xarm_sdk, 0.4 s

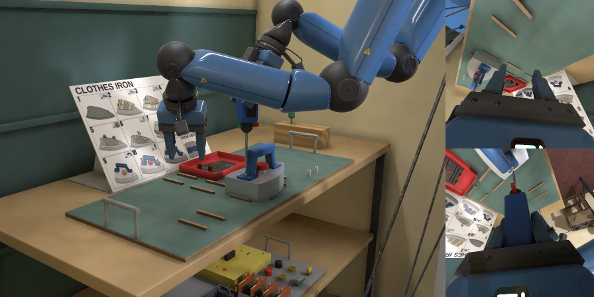R 446 238 253, 24 45 -86, -88 48 0, 46. L 488 392 153, 21 -37 -91, 87 49 0, 55. Base. Camera -165 1154 427, 57 -78 -26, -81 -59 1
right.set_servo_cartesian([446.4, 237.7, 252.8, -180.0, 30.8, -118.4])
right.set_gripper_position(417)
left.set_servo_cartesian([487.9, 391.5, 153.5, -179.8, 25.0, 119.7])
left.set_gripper_position(495)
base.move(0.0, 0.0, 0.0)

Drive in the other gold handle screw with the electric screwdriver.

right.set_servo_cartesian([446.7, 235.5, 238.5, -180.2, 31.9, -118.5])
right.set_gripper_position(327)
left.set_servo_cartesian([487.5, 391.2, 153.7, -179.9, 25.0, 119.7])
